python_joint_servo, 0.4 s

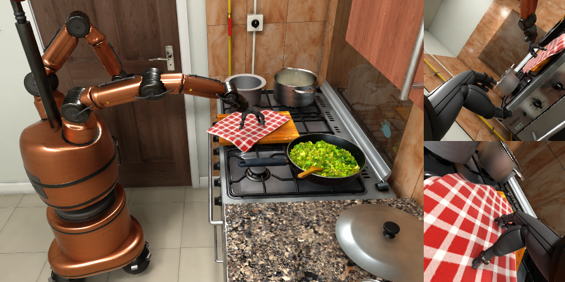R joints 46 53 13 45 -13 34 -21, 576 -607 930, 3 -1 -100, 94 -35 3, 81, tips 12 -11 103, 18 89 104, 3 90 105, -11 90 102. L joints -49 50 -25 126 -16 -65 7, 463 -155 1004, 50 -50 -71, -50 50 -71, 61, tips 12 -2 104, 18 -76 106, 3 -76 105, -11 -76 102. Torso joints 106. Camera -450 -1411 1707, 58 60 -55, 70 -71 -3
right.servo_j([0.795, 0.931, 0.222, 0.792, -0.234, 0.585, -0.363])
right.gripper.move(0.081)
right.move_thumb(0.012, -0.011, 0.103)
right.move_index(0.018, 0.089, 0.104)
right.move_middle(0.003, 0.090, 0.105)
right.move_ring(-0.011, 0.090, 0.102)
left.servo_j([-0.862, 0.866, -0.440, 2.199, -0.284, -1.136, 0.125])
left.gripper.move(0.061)
left.move_thumb(0.012, -0.002, 0.104)
left.move_index(0.018, -0.076, 0.106)
left.move_middle(0.003, -0.076, 0.105)
left.move_ring(-0.011, -0.076, 0.102)
torso.move(0.106)

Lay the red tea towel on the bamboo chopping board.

right.servo_j([0.754, 0.946, 0.141, 0.793, -0.248, 0.554, -0.238])
right.gripper.move(0.072)
right.move_thumb(0.017, -0.002, 0.106)
right.move_middle(0.001, 0.090, 0.105)
left.servo_j([-0.861, 0.869, -0.439, 2.192, -0.284, -1.130, 0.126])
left.move_index(0.018, -0.076, 0.105)
left.move_middle(0.003, -0.075, 0.105)
